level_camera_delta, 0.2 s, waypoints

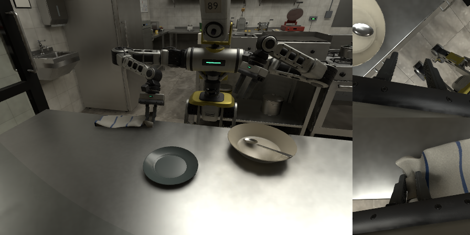R -123 436 763, -8 86 -51, -100 -6 7, 19. L 270 310 769, -38 91 -15, -38 -1 93, 52. Camera 453, -1 48 88, 100 1 0

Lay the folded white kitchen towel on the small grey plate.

R494508502502501499491 L499500499500500500500
